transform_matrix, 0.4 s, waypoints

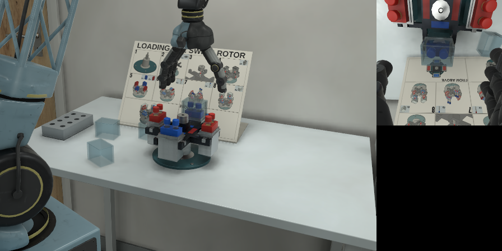R 674 96 205, 9 0 -100, -32 95 -2, 148, tips 0 -87 177, 30 85 179, 0 85 178, -30 85 178. Base. Camera -213 -663 514, 70 61 -36, 67 -74 3
matrix: -0.943 -0.320 0.088 0.674 -0.321 0.947 0.005 0.096 -0.085 -0.024 -0.996 0.205; gripper: 0.148; thumb: 0.000 -0.087 0.177; index: 0.030 0.085 0.179; middle: 0.000 0.085 0.178; ring: -0.030 0.085 0.178
base: 0.000 0.000 0.000

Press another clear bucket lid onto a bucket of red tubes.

matrix: -0.949 -0.307 0.065 0.666 -0.307 0.952 0.012 0.126 -0.066 -0.008 -0.998 0.203; gripper: 0.120; thumb: 0.000 -0.074 0.176; index: 0.030 0.068 0.179; middle: 0.000 0.067 0.178; ring: -0.030 0.067 0.178
